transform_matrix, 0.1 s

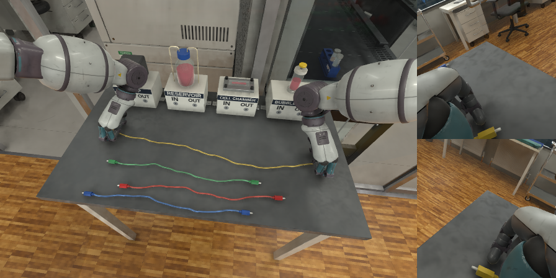R 567 -326 3, 4 -20 -98, -99 -17 0, 13, tips 24 35 133, 26 82 136, 9 54 93. L 617 430 2, 4 20 -98, 97 -22 0, 13, tips 24 -35 133, 26 -82 136, 9 -55 92. Base. Head 7 53. Camera 162 9 631, 60 7 -80, 12 -99 0
right matrix: 0.166 -0.985 0.038 0.567 -0.965 -0.170 -0.199 -0.326 0.202 -0.004 -0.979 0.003; gripper: 0.013; thumb: 0.024 0.035 0.133; index: 0.026 0.082 0.136; middle: 0.009 0.054 0.093
left matrix: 0.218 0.975 0.043 0.617 0.953 -0.222 0.205 0.430 0.209 -0.003 -0.978 0.002; gripper: 0.013; thumb: 0.024 -0.035 0.133; index: 0.026 -0.082 0.136; middle: 0.009 -0.055 0.092
base: 0.000 0.000 0.000
head: 0.122 0.925

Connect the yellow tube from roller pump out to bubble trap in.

right matrix: 0.166 -0.985 0.039 0.567 -0.965 -0.171 -0.199 -0.326 0.203 -0.004 -0.979 0.002; index: 0.025 0.082 0.136; middle: 0.009 0.053 0.092
left matrix: 0.218 0.975 0.044 0.617 0.953 -0.223 0.205 0.430 0.209 -0.003 -0.978 0.001; index: 0.025 -0.082 0.136
